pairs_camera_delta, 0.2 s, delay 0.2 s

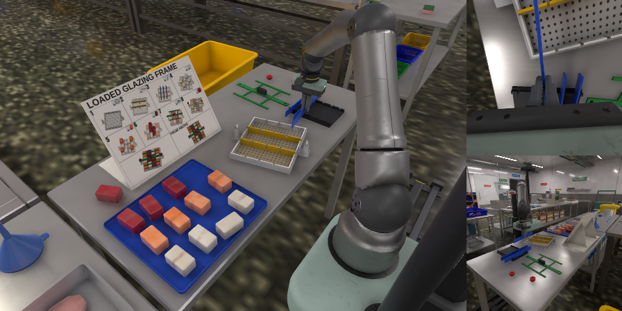R 269 -177 1213, 2 75 66, -86 -33 40, 3. Base. Camera 749, -1 -76 -65

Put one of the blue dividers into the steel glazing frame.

position x=-51 y=+45 z=-54 rotation rx=+0.2 ry=-4.8 rz=-4.2 grip=-3
